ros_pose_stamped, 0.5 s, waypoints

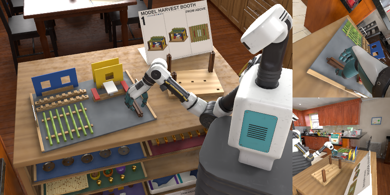R 530 -190 43, 8 -7 -99, 70 71 0, 35, tips 15 22 124, 21 72 125, 4 73 125, -12 73 122, -28 75 109. Base. Camera 10 872 1076, 31 -70 -64, -92 -39 -2
pose: {position: {x: 0.5304, y: -0.1900, z: 0.0430}, orientation: {x: 0.379, y: 0.924, z: -0.020, w: 0.049}}
gripper: {position: 0.0355}
thumb: {thumb_x: 0.0151, thumb_y: 0.0218, thumb_z: 0.1241}
index: {index_x: 0.0211, index_y: 0.0717, index_z: 0.1249}
middle: {middle_x: 0.0043, middle_y: 0.0729, middle_z: 0.1250}
ring: {ring_x: -0.0121, ring_y: 0.0726, ring_z: 0.1219}
little: {little_x: -0.0276, little_y: 0.0752, little_z: 0.1089}
base: {forward: 0.0000, left: 0.0000, turn_left: 0.000}

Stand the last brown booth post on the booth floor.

pose: {position: {x: 0.5292, y: -0.1893, z: 0.0249}, orientation: {x: 0.379, y: 0.924, z: -0.020, w: 0.049}}
gripper: {position: 0.0358}
thumb: {thumb_x: 0.0152, thumb_y: 0.0209, thumb_z: 0.1237}
index: {index_x: 0.0211, index_y: 0.0718, index_z: 0.1249}
little: {little_x: -0.0275, little_y: 0.0753, little_z: 0.1089}
